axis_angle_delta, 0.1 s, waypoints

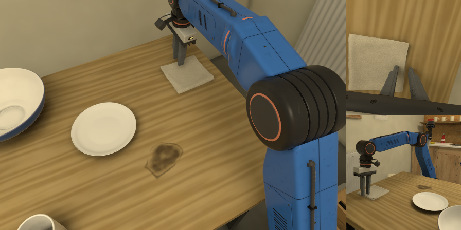R 168 -894 23, 0 -11 -99, 0 -99 11, 28. Camera 520 -245 647, -27 -54 -80, -89 46 -2

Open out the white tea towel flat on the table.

position: 0.0 0.0 -0.6; rotation: 0.85 0.51 0.13 0.3
